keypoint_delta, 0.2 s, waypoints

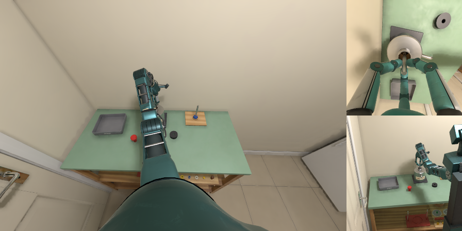R -127 525 572, 0 100 0, -33 0 -94, 11, tips 0 -14 152, 12 7 152, -12 7 152. Base. Camera 714, 0 75 66, 100 0 0

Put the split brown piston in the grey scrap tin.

R500500500496500489504500510t500501500i499499499m501499499 B500500500
